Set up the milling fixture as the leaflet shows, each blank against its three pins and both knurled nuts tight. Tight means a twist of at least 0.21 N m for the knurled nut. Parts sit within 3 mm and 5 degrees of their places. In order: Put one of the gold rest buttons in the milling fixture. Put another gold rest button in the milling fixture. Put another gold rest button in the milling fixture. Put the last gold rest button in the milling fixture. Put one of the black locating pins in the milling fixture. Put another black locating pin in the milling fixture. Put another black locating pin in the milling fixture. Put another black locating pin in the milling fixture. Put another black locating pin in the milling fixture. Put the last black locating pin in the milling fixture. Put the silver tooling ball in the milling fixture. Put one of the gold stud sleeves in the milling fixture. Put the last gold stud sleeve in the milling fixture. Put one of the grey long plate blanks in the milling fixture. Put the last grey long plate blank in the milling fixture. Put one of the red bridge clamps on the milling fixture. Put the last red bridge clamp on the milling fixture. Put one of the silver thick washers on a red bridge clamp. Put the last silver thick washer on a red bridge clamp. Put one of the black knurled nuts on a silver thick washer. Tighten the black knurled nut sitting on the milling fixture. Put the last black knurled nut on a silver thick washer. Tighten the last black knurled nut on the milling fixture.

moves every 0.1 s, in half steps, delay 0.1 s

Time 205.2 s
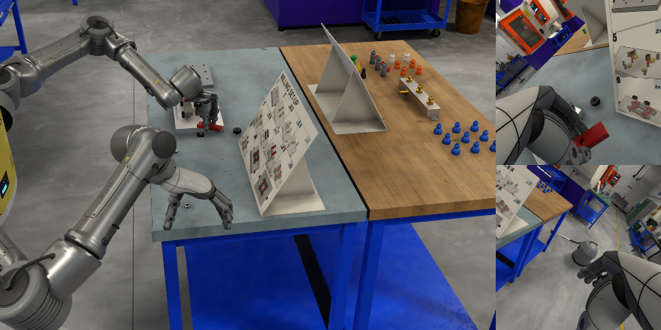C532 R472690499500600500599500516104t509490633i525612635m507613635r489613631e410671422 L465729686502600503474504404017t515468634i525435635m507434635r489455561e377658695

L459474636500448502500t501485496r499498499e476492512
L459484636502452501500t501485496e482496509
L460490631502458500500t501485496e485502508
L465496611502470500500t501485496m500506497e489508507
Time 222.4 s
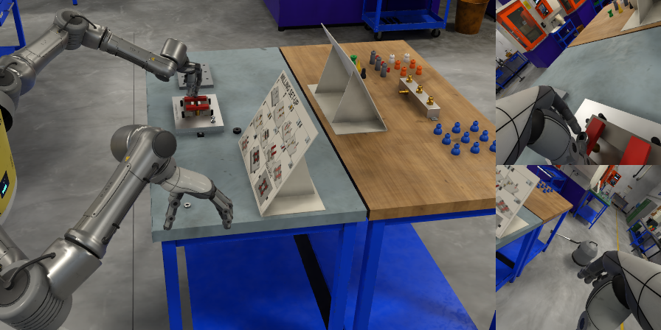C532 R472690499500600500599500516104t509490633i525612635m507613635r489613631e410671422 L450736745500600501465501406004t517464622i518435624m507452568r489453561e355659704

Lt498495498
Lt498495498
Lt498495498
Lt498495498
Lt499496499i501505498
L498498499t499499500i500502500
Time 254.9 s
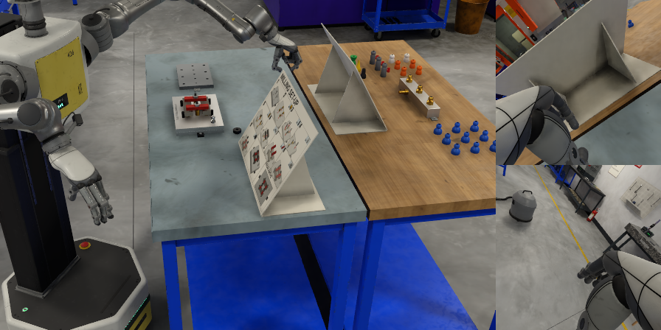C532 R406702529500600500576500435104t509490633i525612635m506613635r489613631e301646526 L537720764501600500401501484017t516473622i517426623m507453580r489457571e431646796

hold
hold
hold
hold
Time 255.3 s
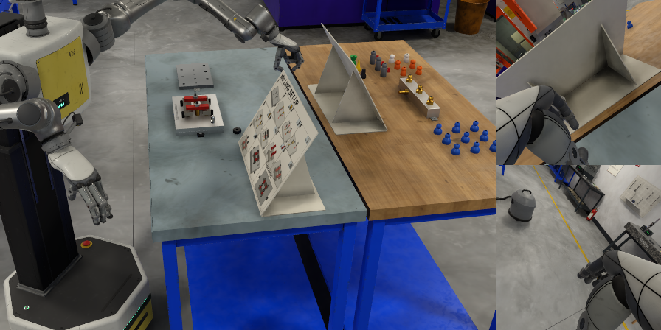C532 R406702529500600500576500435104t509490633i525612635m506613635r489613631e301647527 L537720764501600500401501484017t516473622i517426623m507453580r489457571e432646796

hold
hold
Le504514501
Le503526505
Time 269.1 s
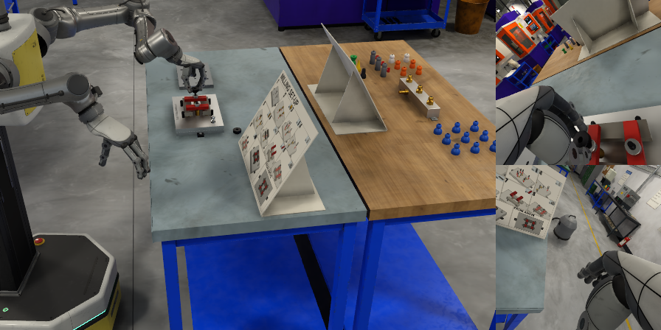C532 R419702572500600500593500464104t509490633i525612635m506613635r489613631e321647534 L450730745503600503422504437021t515469634i526432636m506431635r489454560e390678809

L498508500t499486496
L499508502t499486496
L497506503t499486496
Lt499487496
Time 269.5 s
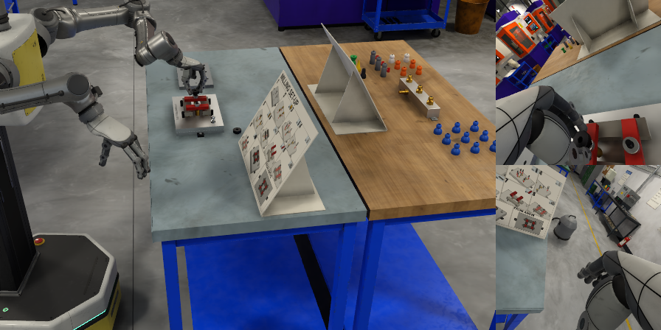C532 R419702572500600500593500464104t509490633i525612635m506613635r489613631e321647534 L450731745503600503422504437021t515469634i526432636m506431635r489454560e390679809

Lt499487496
Lt499487496
L498500500498502500500t499486496i499508497
L499500502498534500500t500478493i498512496m500511496
L497502503500578500500t500475491i498514495m500513495e442474559
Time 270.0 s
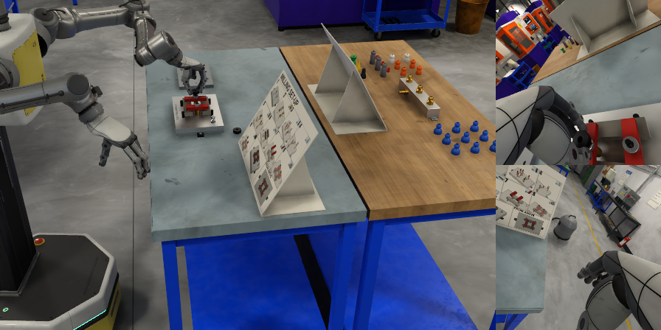C532 R419702572500600500593500465104t509490633i525612635m506613635r489613631e321647534 L451731745503600502417503444021t515469634i526432635m506432635r489454560e388678811

L497500503500608500500t500473491
L497500503498618500500t500473491
L497502503498618500500t500474491
Re506510499 L497502503498614499500t500475491e451450535
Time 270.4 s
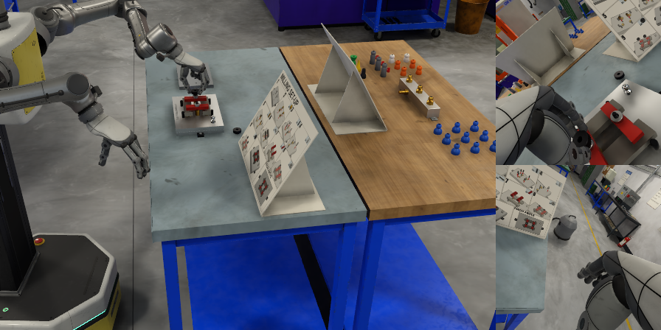C532 R419702572500600500593500464104t509490633i525612635m506613635r489613631e321646534 L450731745502600501402502521020t515469634i526432635m507432635r489454560e373671824

L496502501496602499500t500476492i498512496m499512495e480432509
L498500500496586499500t500477492m499511495e502418491
L499500502498574500500t500477492
L501500504498572500500t500477493m500511496
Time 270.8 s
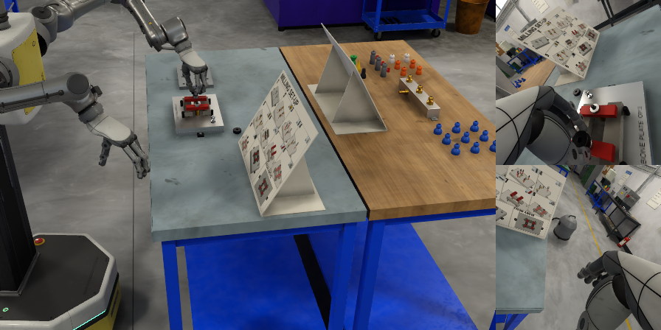C532 R419702572500600500593500464104t509490633i525612635m506613635r489613631e321646534 L450731745502600498435503576020t515469634i526433635m506432635r489454560e372656823

L500500502498574500500t500476492
L498500500500574500500t500476492
L498500500500580502500t500476492
L498502500500596502500t500477492e566544451
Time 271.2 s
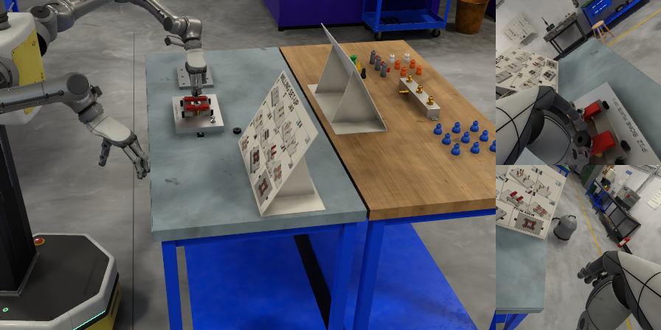C532 R419702572500600500593500464104t509490633i525612635m506613635r489613631e321646534 L450731745501600497484503599020t515469634i526432635m507432635r489454560e379659819

L498502500499612502500t500477492
L500502498500618502500t500477493e586540413
L498502499500618502500t500477493m500510496
L498500499502618501500t500477492e582522398
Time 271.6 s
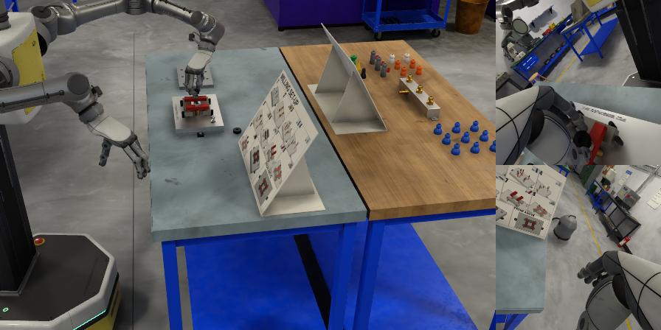C532 R419702572500600500593500464104t509490633i525612635m506613635r489613631e321646534 L450731745499600496562504579020t515469634i526433635m507433635r489454560e394667804

L498500499502604501500t499477492i498511496
L498500499504562501500t500477492
Lt500477492
L496500501502504501500t500475492i497512496m499510496
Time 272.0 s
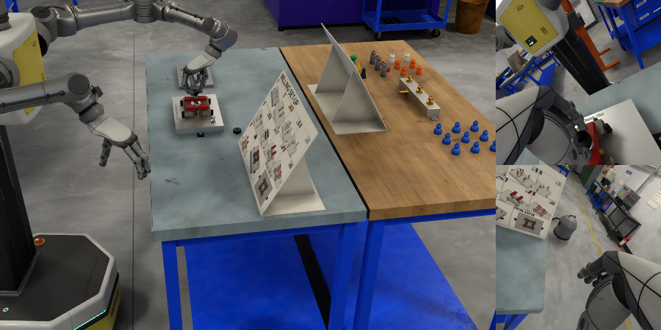C532 R419702572500600500593500465104t509490633i525612635m506613635r489613631e321646534 L450731745497600498591504541020t515469634i526433635m507433635r489454560e402669793

Lt500474491
Lt500474491
L496500499502498500500t500482495i499508497m500507497
L496500499502492500500t500496499i500502499m500502499
L496496499503474497500t500501500i500499500m500499500
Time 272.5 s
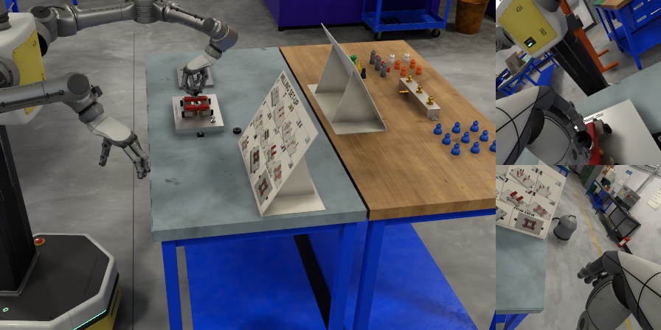C532 R419702572500600500593500464104t509490633i525612635m506613635r489613631e321646534 L450731745497600498591504541021t515470634i526433635m506433635r489454560e402669793

L496490499508436492500e466480547
L496486499511400487500i500499500m500499500e446466575
L496486499515384486500t500499500i500499500m500498500e435462580
L496492499516380490500t500502500i500496500m500496500e438458567
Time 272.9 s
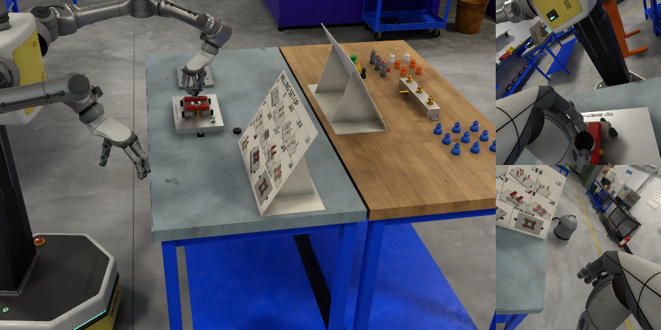C532 R419702572500600500593500464104t509490633i525612635m506613635r489613631e321645534 L450730745502600505558494581024t515472634i526431635m506432635r489454560e392662806

L500496498519380493500t499506499i500493500m500492500r500502504e450456547
L504498499516382496500t499505500r500503507
L504498499508386498500t500502500i500496500r500503507
L502498501501390498500m500498500r500501506e468470522
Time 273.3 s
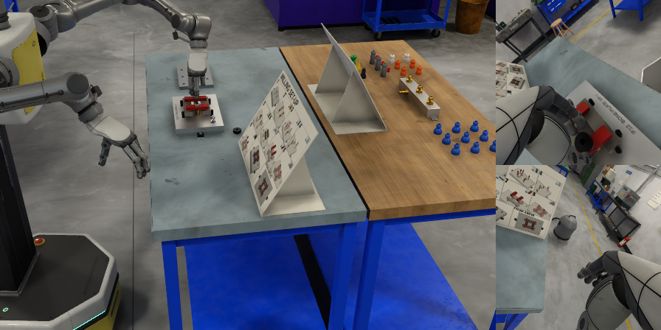C532 R419702572500600500593500464104t509490633i525612635m506613635r489613631e321646534 L451730745494598519477480595036t514477634i526425635m506424635r489456565e383654814

L501496504499392496500r500500504
L499498504500392498500r500499503
L499498506500388498500
L501498506501384498500r500500501
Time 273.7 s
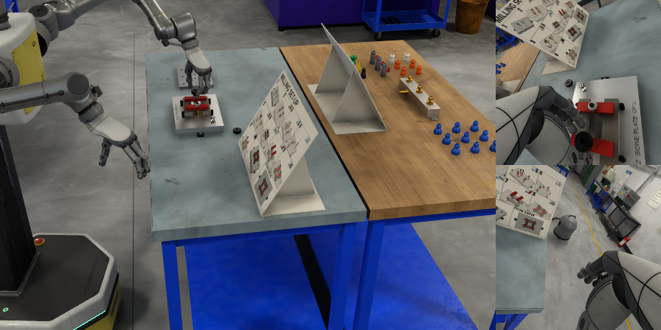C532 R419702572500600500593500464104t509490633i525612635m506613635r489613631e321646534 L450730745482598510417479551037t514476634i526424635m506423635r489456571e380652817

L501498504501380498500
L501498504501380498500e536510471
L499498506501380498500
L498498507501380498500e550504451
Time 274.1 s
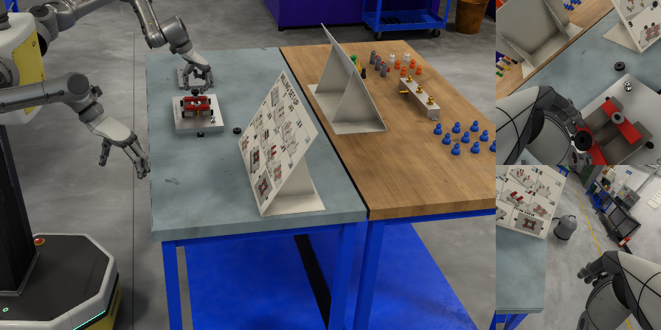C532 R419702572500600500593500464104t509490633i525612635m506613635r489613631e321646534 L451730745481598493407480470037t514476634i526424635m506423635r489457571e386654812

L497498505504382499500
L495498505504382501500e551500440
L495504503502380501500
L494508501502382501500
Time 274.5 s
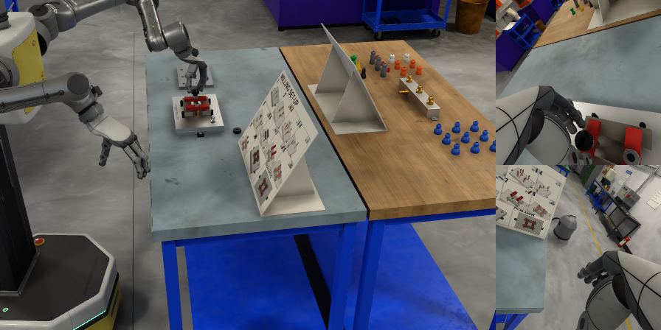C532 R419702572500600500593500464104t509490633i525612635m506613635r489613631e321646534 L450730746492598481462479410037t514476634i526424635m506423635r489457571e395655802

L496508501504418501500
L497502503504464501500
hold
hold
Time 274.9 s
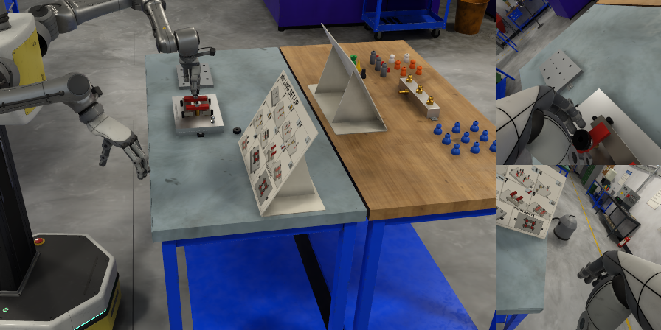C532 R419702572500600500593500464104t509490633i525612635m506613635r489613631e321646534 L450732746501598481508481402037t514476634i526424635m506423635r489457571e398657798

hold
L500500500
Lt500498500i500501500m500502500
Lt501494500i500504500m500505500
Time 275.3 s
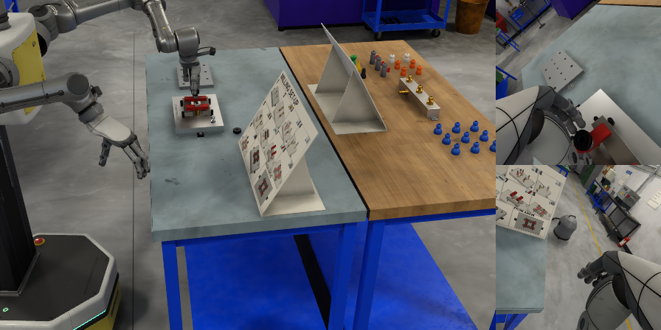C532 R419702572500600500593500464104t509490633i525612635m506613635r489613631e321646534 L450732745501598481507481402036t514476634i526424635m506423635r489457571e399657797

Lt501491500i500508500m500509500
Lt500499500i500501501m501500500
Lt501489497i499504499m500505498r500500498
Lt502477492i498510497m500509496r500500497
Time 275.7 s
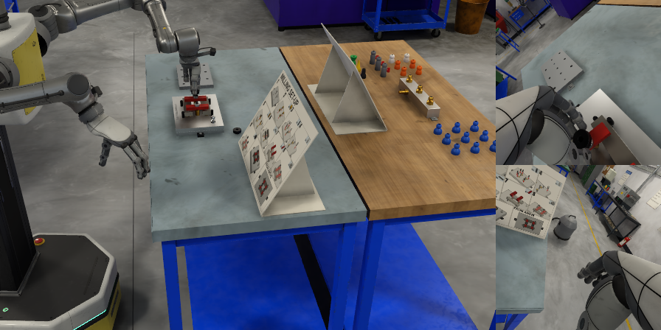C532 R419702572500600500593500464104t509490633i525612635m506613635r489613631e321646534 L450732745501598481507481402027t515471634i526428635m507428635r489457571e399657797

Lt503468488i498515495m499515494r500500497
Lt503468488i498515495m499514495r500500497
L499498504500516498500t503467487i498516495r500500497
L501498504498558499500t503467486r500500497e484492520
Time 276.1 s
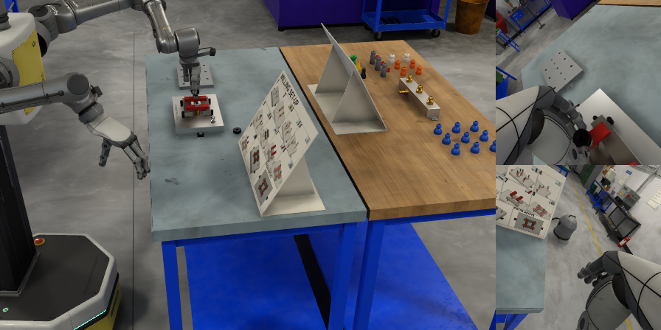C532 R419702572500600500593500464104t509490633i525612635m506613635r489613631e321646534 L450732745501598481506481402020t516467633i525430635m506432634r489457567e398657798

L503498503498596500500t503467486r500500497
L505498503500612500500t503468486r500499497
L504498501500612498500t503468487r500499497e460496549
L504498499498612499500t503468487i498515495
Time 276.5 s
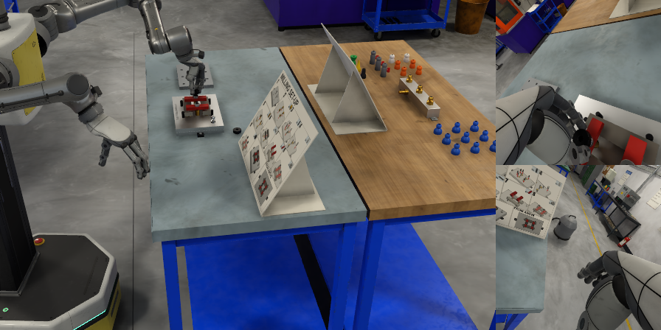C532 R419702572500600500593500464104t509490633i525612635m506613635r489613631e321646534 L450732745488598485444481419020t516467634i526430635m506432634r489456563e392655806

L503498497498614499500t503469487m500512495r500499498
L503498497498614499500t502470487i498514495m500511495
L501498496498614499500t502470488i498514496r500499499e460490537
L501498494496614499500t502470488r500498499
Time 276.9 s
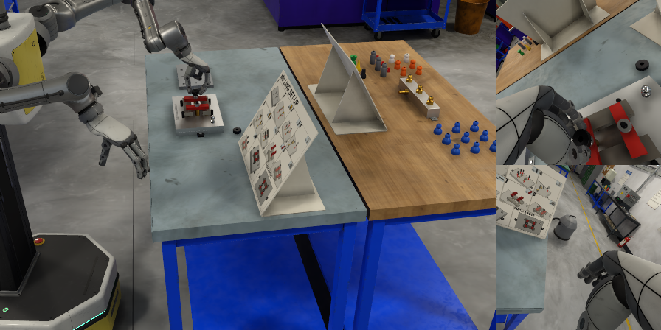C532 R419702572500600500593500464104t509490633i525612635m506613635r489613631e321646534 L451732745480598498403480485020t516468634i526430634m506433634r489455561e383655814

L499498494496612501500t502470488m501510496
L499498494498610500500t502470488
L497498495498608499500t502471488
L494498493498608500500t502471489i498513496
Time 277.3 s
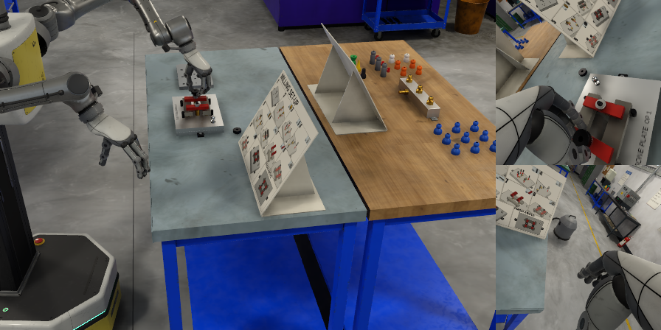C532 R419702572500600500593500464104t509490633i525612635m506613635r489613631e321646534 L451732745485598513423480560020t516468634i526430635m507432634r489453560e381652816

L494498493498608500500t502471489m499509496
L492498494499610502500t502471489
L491498496499612502500t502472489i498512496e543526465
L491500496500612502500t501472489e547526458
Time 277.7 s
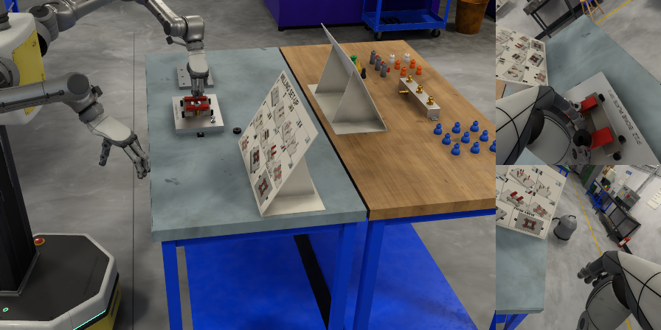C532 R419702572500600500593500464104t509490633i525612635m506613635r489613631e321646534 L451732745498598519488481597020t516468634i526430635m506432634r489453560e386655812

L491498498500614502500t501472489e552528450
L489498498500614502500t502471489i498513496e551522446
L490500500502612501500t502470488m500510497e545520448
L490498500502612501500t502469487m500510496e544518446
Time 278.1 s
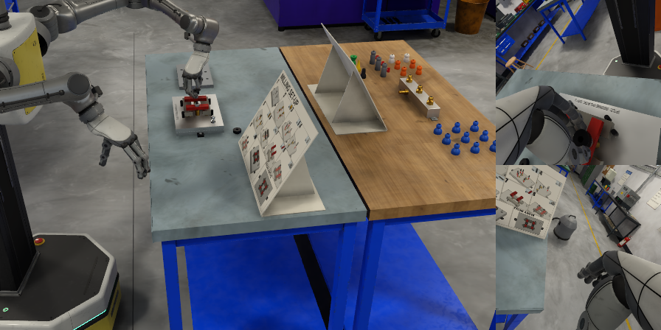C532 R419702572500600500593500464104t509490633i525612635m506613635r489613631e321646534 L451732745513598513563481576020t516468634i525430635m506433633r489453560e395660803

L490498502502614501500t502469487e539516449
L491500504502614501500t501469488e534506453
L493498504504602501500t501470488m500509497
L493498504504564501500t501470488
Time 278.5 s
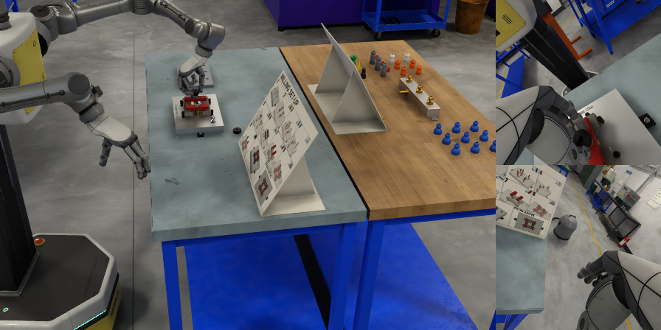C532 R419702572500600500593500464104t509490633i525612635m506613635r489613631e321645534 L450732745519598499598481507020t516468634i525430635m506433633r489453560e400661795

Lt501470488
L494498501502504500500t501471489
Lt501471489i498512496m500508497
L494498501502498500500t500480493i499509497m500506497
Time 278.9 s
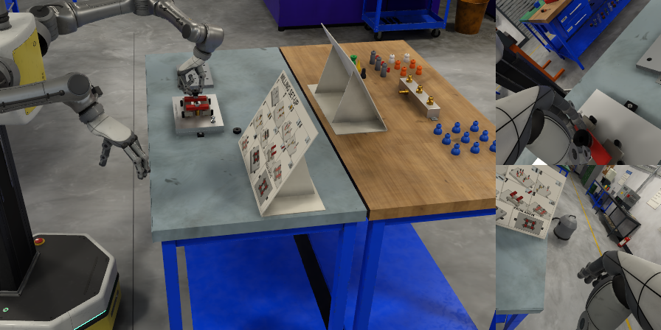C532 R419702572500600500593500464104t509490633i525612635m506613635r489613631e321645534 L450732745519598497597481488020t516468634i525430635m506433634r489453560e401661794

L494500501502492500500t500494498i500503499m500502499
L494498501502478500500t500501500i500499500m500499500
L494490499500438500500
L498484499500400500500t500499500i500498500m500499500e481490525
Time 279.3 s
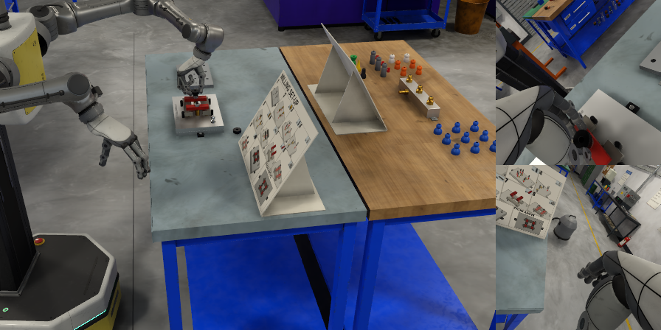C532 R419702572500600500593500464104t509490633i525612635m506613635r489613631e321646534 L450732745519598500598481499024t515471634i525430635m506432634r489453560e400661796

L500488500500382500500t500499499i500498500m500498500e474486535
L500494500500378500500t500502499i500496500m500496500e467490543
L500498500498378500500t499506500i500494501m500493501r500502504
L502498500498378499500m500493501r500501505e457482550
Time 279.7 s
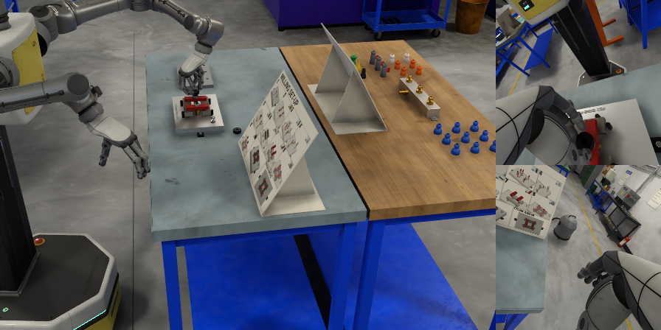C532 R419702572500600500593500464104t509490633i525612635m506613635r489613631e321646534 L450730745513598515566480573027t515472633i525427635m506429634r489453560e394658804

L502498501500378498500m501495501r500501506
L502498501498378499500r500501506
L500498502498384499500r500501505e457470535
L501498504498388499500r500502504
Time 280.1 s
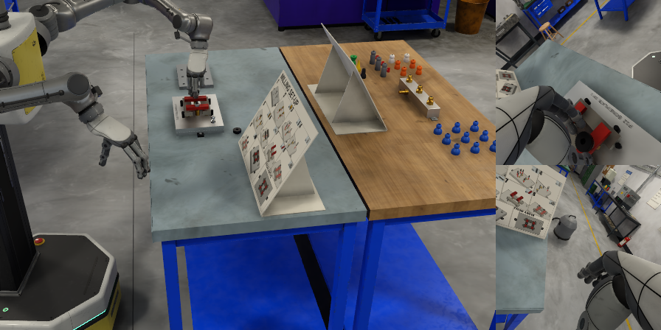C532 R419702572500600500593500464104t509490633i525612635m506613635r489613631e321646534 L451730745497598520486480597037t514476634i525423636m507423635r489455568e385652813

L501498504498390499500
L501498504500392498500
L500498502500392498500
L499500504500388498500
